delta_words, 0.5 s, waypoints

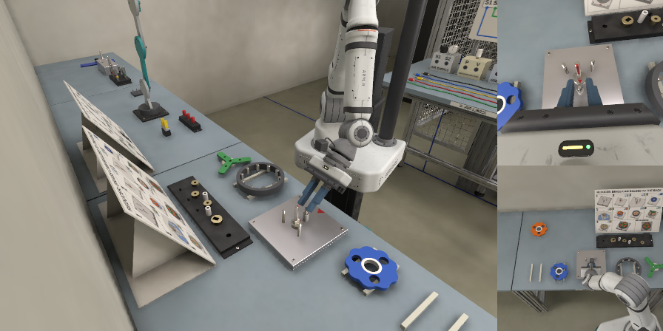R 129 543 603, -58 70 -41, -57 1 82, 21. Camera 619, -3 56 82, 100 4 0

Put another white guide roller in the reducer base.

R left 67 up 50 away 24 cw 15 open 7
